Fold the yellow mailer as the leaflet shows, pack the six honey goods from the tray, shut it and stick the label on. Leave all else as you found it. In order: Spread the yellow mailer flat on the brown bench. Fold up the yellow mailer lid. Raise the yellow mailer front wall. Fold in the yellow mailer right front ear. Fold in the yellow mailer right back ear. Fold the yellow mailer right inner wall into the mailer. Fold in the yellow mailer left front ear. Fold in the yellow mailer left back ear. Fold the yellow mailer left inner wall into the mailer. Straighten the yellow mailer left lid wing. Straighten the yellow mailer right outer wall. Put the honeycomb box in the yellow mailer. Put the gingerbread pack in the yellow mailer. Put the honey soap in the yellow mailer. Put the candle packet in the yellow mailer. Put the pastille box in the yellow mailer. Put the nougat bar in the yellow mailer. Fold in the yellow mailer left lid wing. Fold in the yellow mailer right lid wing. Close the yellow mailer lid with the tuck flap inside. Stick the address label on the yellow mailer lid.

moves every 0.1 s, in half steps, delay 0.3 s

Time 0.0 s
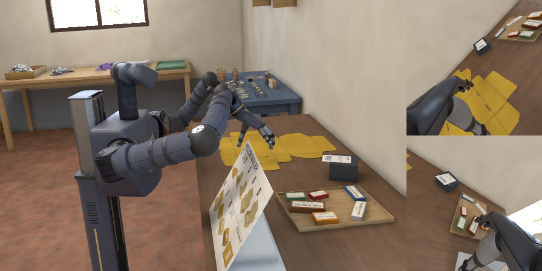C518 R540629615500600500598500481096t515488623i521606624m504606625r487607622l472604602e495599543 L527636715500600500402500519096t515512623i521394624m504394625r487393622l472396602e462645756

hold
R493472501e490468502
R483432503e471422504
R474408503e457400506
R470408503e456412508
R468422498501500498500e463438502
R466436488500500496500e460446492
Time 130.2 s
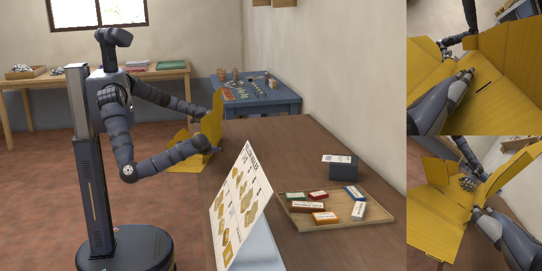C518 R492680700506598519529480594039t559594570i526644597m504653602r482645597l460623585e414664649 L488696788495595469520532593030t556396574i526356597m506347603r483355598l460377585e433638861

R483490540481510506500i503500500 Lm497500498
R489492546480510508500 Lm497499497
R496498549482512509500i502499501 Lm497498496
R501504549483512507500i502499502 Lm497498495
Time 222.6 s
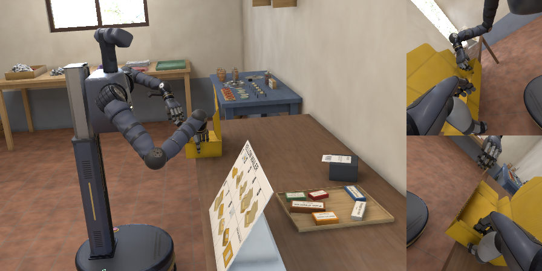C518 R484675736501600500496500600017t515533623i519565625m504565624r488564621l472563609e442652653 L448659809508598481460521589072t515497624i521410625m504409625r488408622l472407608e377600888

R501516498499502502500
hold
hold
hold
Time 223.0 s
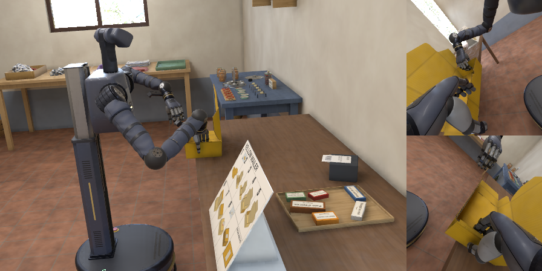C518 R484675736501600500496500600016t515534622i519564625m504565624r488564621l472563609e442652653 L449659809508598481460521589072t515497624i521410625m504409625r488408622l472407608e377600888

Rt505532485i501478492r500496499
hold
hold
hold
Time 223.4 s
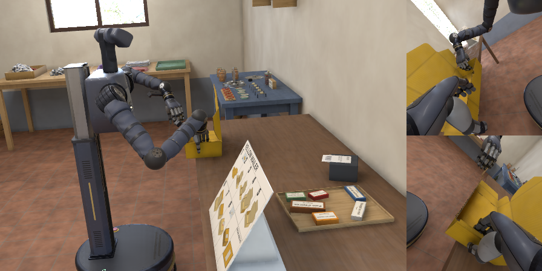C518 R484675736501600501496499600015t515534622i519564624m504564624r488564621l472563609e442652653 L449659809508598481460521589072t515497624i521410625m504409625r488408622l472407608e377600888

hold
hold
hold
hold
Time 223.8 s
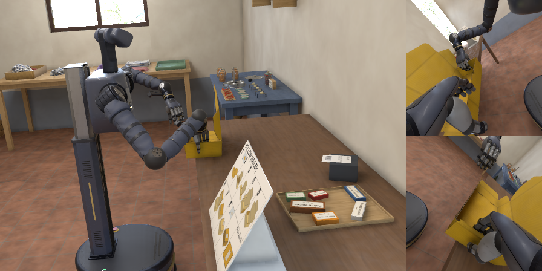C518 R484675736501600500496500600015t515534622i520563624m504564623r488563621l472563609e442652653 L449659809508598481460521589072t515497624i521410625m504409625r488408622l472407608e377600888

hold
hold
hold
hold
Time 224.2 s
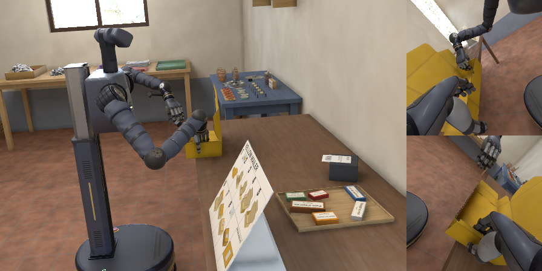C518 R484675736501600500496500600014t515534622i520563624m504563623r488563620l472563609e442652653 L449659809508598481460521589072t515497624i521410625m504409625r488408622l472407608e377600888

hold
hold
hold
hold
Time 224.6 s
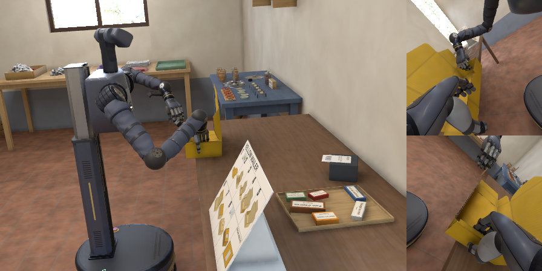C518 R484675736501600500496500600014t515534622i520562624m504563623r488563620l472563609e442652653 L449659809508598481460521589072t515497624i521410625m504409625r488408622l472407608e377600888

hold
hold
hold
hold
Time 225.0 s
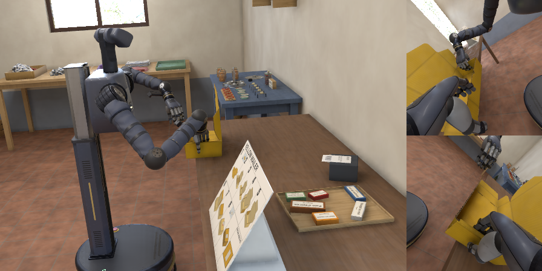C518 R484675736501600500496500600013t515534622i520562624m504563623r488562620l472563609e442652653 L449659809508598481460521589072t515497624i521410625m504409625r488408622l472407608e377600888

hold
Ri500482492r500497499
hold
hold
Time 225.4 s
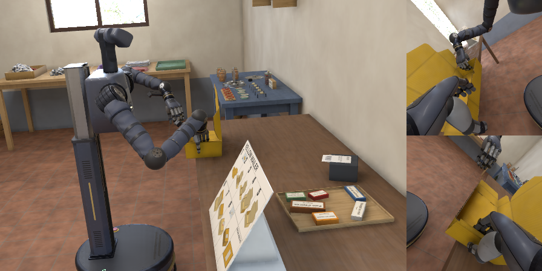C518 R484675736501600500497500600012t515535622i520561624m504562623r488562620l472563609e442652653 L449659809508598481460521589072t515497624i521410625m504409625r488408622l472407608e377600888

hold
Rt504529486i499484494
R498512504
R498512504t504529486i499481493m500492498r500497499l500497500
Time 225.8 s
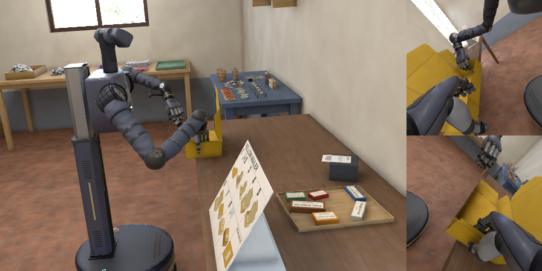C518 R484676736501600500497500600008t516537622i521560623m504561622r488561620l472563609e442652653 L449659809508598481460520589072t515497624i521410625m504409625r488408622l472407608e377600888

hold
R499510502
R499504502t505528487i501481493m500493498l500497500
R499500502502500501500
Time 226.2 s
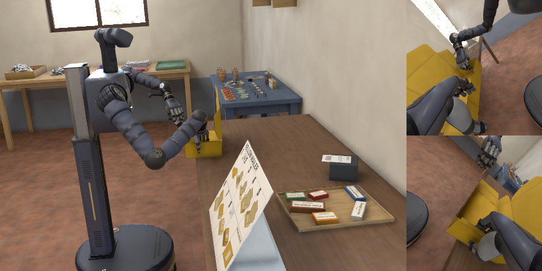C518 R483676736501600500497500600004t515539621i518557623m504558622r488559619l472561610e442652653 L449659809508598481460520589072t515497624i521410625m504409625r488408622l472407608e377600888

R500496500506500501500
R501496498511500501500t506530485i504478490m501491497r500498500l500498500
R501498498515500501500
R501500498513502500500t506530485i503476489m501490496l501496499
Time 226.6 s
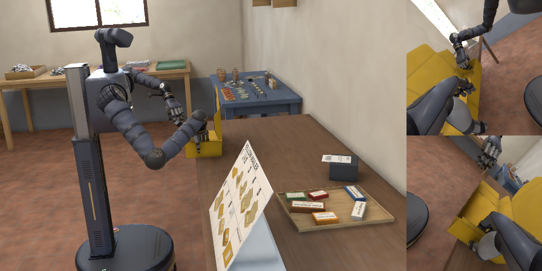C518 R483675736500600502496498600004t515540622i516558624m504558623r488559619l472559610e441652653 L449659809508598481460520589072t515497624i521410625m504409625r488408622l472407608e377600888

hold
hold
Rt503530484i499478490m500490495r500498499l499498500
hold
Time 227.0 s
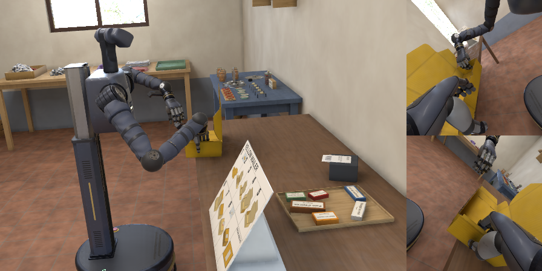C518 R483675736500600510497490599003t517540622i521558625m505558624r488558619l473557609e438653651 L449659809508598481460520589072t515497624i521410625m504409625r488408622l472407608e377600888

hold
R500500500496500500500t502530484i500477489r500499500l500500499
R499502502489500499500
R500506504485500499500
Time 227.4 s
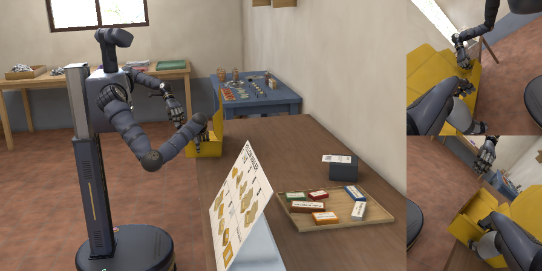C518 R483675736500600510497490599003t517540622i519558625m504557624r487557619l472555609e438653651 L449659809508598481460520589072t515497624i521410625m504409625r488408622l472407608e377600888

R500508504482500500500t502530485r501500501l501499500
R501510503485500499500
R499512502489500499500
R500514500493500501500t501531484r500498500
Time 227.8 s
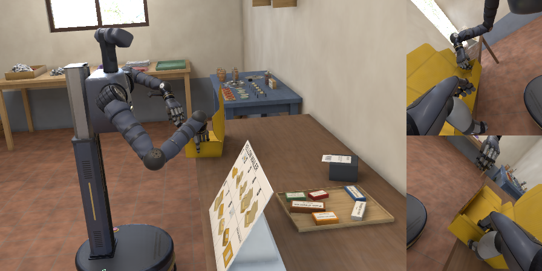C518 R483676736500600500497500600003t517539623i519558625m504557623r488557619l472556609e442652653 L449659809508598481460520589072t515497624i521410625m504409625r488408622l472407608e377599888

hold
hold
Rm500492496r500498499
R503510499499498502500
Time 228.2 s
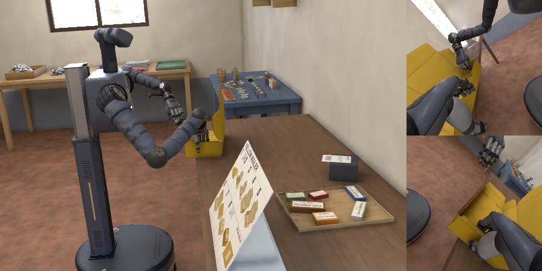C518 R483676736501600495497505600003t517539623i519557625m504556623r488556620l473555609e444651654 L449659809508598481460521589072t515497624i521410625m504409625r488408622l472407608e377599888

R507504499499494502500
R513500500500490500500
R521500502500488500500
R523500502500484500500
R523500502498484499500
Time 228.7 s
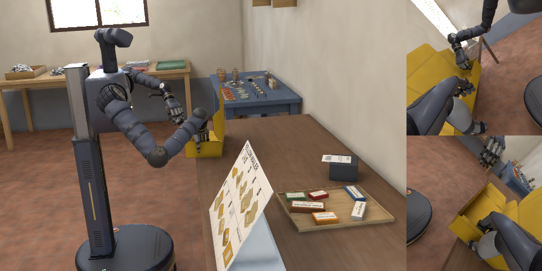C518 R485675736500600495493505600003t517539623i519557625m504556623r488555620l473555609e445651655 L449659809508598481460520589072t515497624i521410625m504409625r488408622l472407608e377600888

R524500501499484497500t500531484i500477489r500499500
R524500501501484498500
R523500502500484500500
R521500502500484500500t498531484i498478490m501493497r500499500
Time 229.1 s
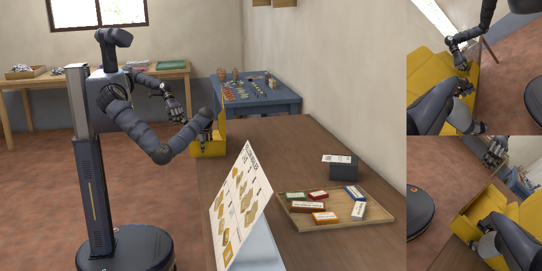C518 R490675737502600495481506598003t517539623i520558625m504556623r488554619l473555609e449649659 L449659809508598481460520589072t515497624i521410625m504409625r488408622l472407608e377600888

R523500502500484500500
R524500501500484500500
R520500501498486499500
hold
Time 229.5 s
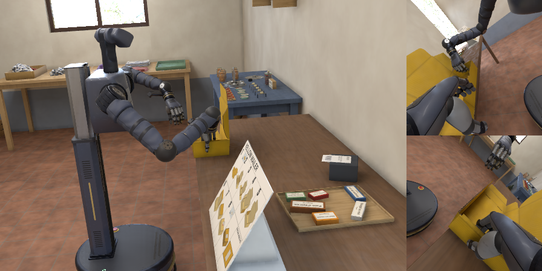C518 R495675737502600495470505595003t518539623i521558625m504556623r488554620l473555609e453647662 L449659809508598481460520589072t515497624i521410625m504409625r488408622l472407608e377600888

hold
hold
R498502499500496500500 L539484479502504501500
R500502500500492500500 L578468458502508501500
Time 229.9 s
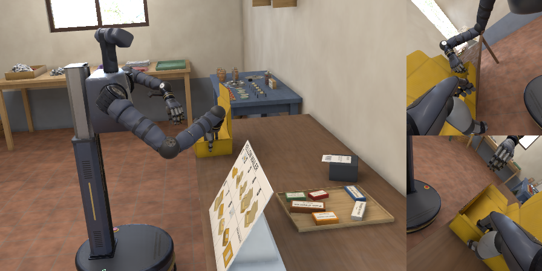C518 R497675737503600495464506593003t518539623i521558625m504556623r488554620l473555609e455645664 L449659809508598481460520589072t515497624i521410625m504409625r488408622l472407608e377600888

R504502500500490500500 L592464447502512501500e637484497
R503502499500488500500t497531484i498477489r500498500e502500510 L583468447502512501500e625476485
R498500499500488500500 L566474446503510499500
R496500498500490500500 L553478446504508497500
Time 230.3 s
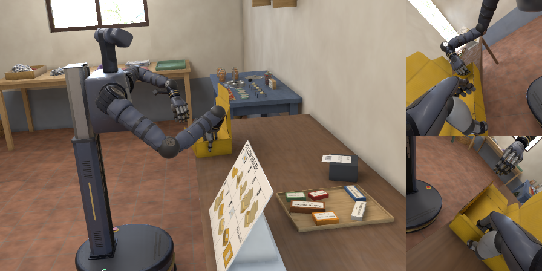C518 R498675737503600495460505592003t518539623i521558625m504555623r488554620l473555609e456645665 L462654802506598482465519592072t515497624i521410625m504409625r488408622l472407608e397598888

Ri497479490m500495497r500498500 L538486441503504493500
R500502500t497532483i496482491m500494497r500496498 L525494439503498488500
Ri498480490 L514498435504492482500
Ri502476488r501494497 L506500432503488479500e551476473
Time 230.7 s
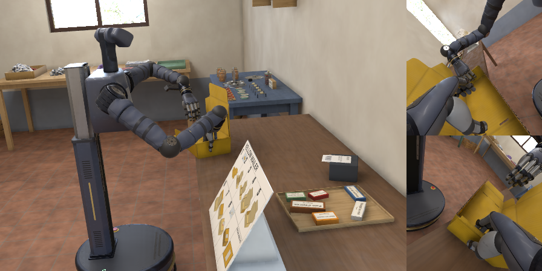C518 R497675737503600496454505589003t517538623i522557625m504556623r488555621l473555609e456645666 L474649790506599484470517594072t515497624i521410625m504409625r488408622l472407608e418594882

L500500427502488477500e555496469
L499500424504488478500e562530463
Ri500478490e500494500 L498502421504486478500e571546454
Re500492500 L496502420503484475500e578548440
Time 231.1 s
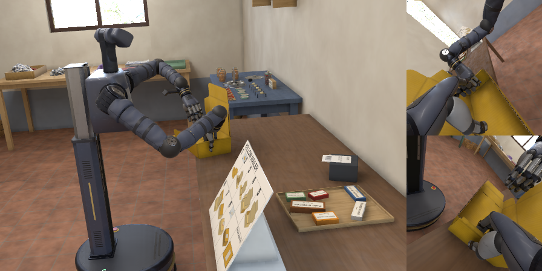C518 R497675737503600496454505589003t515538623i520557625m504556623r487555621l473555609e456645666 L476649773523597489466519592072t515497624i521410625m504409625r488408622l472407608e430591876

L495500422502482472500e578550427
L494502435502482472500e569552427
Ri501477489 L492502447500480473500e558550426
L491506458495478478500
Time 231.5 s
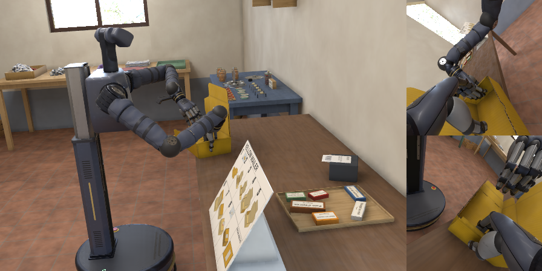C518 R497675737503600496454505589003t515538623i519557625m504556623r488555621l473555609e456644666 L476650758539592495460522589072t515497624i521410625m504409625r488408622l472407608e446601863

L491506464494476481500
L491512469493476483500
L490516471494476481500
L489518472494474481500
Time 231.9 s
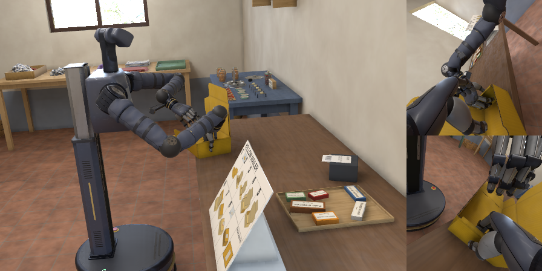C518 R497675737503600496454505589003t515538623i519557625m504556623r488555621l473555609e456645666 L475650749554584500450532581072t515497624i521410625m504409625r488408622l472407608e457612848

L491518473491474482500
L491520478491476482500
L493522483493476483500
L494522486493474483500e489556441
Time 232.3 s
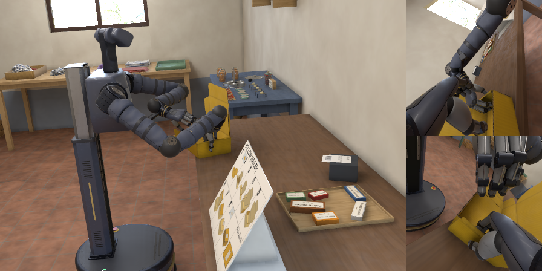C518 R497675737503600496454505589003t515538623i519557625m504556623r488555621l473555609e456645666 L473653743564577506441544568072t515497624i521410625m504409625r488408622l472407608e460625832

L496520489491474482500e477564451
L498522495489478481500e469566467
L502522496487480480500e464564478
L505522498487480480500e461560483
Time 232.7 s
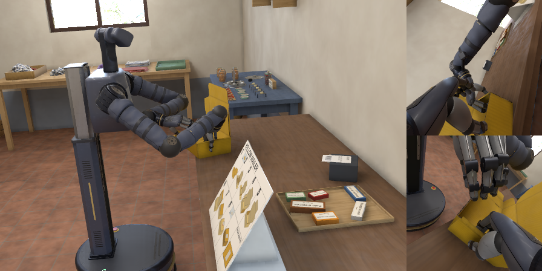C518 R497675737503600496454505589003t515538623i519557625m504556623r488555621l473555609e456645666 L472657740571569514436556553072t515497624i521410625m504409625r488408622l472407608e458638819

L510522498486480482500e459554484
L513524495485480481500e459550484
L514526494485480480500e457548484
Rt501532484i500478489m501494498r501493497 L515528496485482480500e455546483
